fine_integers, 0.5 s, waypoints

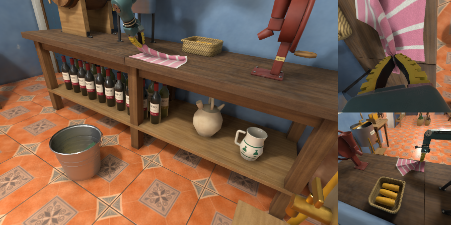R 65 110 762, -26 49 -83, 39 -73 -56, 1. Base. Camera 1064 -292 980, -73 45 -51, 49 87 7
6542,10992,76164,-24858,-6169,1882,70,0,0,0

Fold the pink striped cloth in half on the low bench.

6538,10995,76165,-24857,-6171,1883,92,5,3,0
